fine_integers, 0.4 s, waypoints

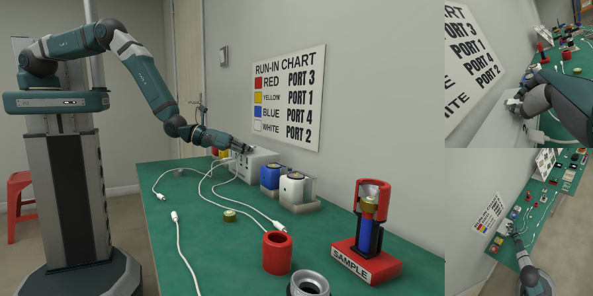R 472 650 900, -7 92 -39, 100 7 0, 4, tips 15 33 124, 16 60 125, 7 44 67. Base. Camera 1161 361 1060, -94 29 -21, 29 96 -1
47234,65039,90036,-14352,-15449,-9455,380,1510,3301,12417,1600,5954,12544,655,4408,6742,0,0,0

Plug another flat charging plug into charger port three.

47253,65087,89719,-14212,-15265,-9638,0,1510,3601,12317,1667,5509,12423,633,4408,6799,22,0,-6
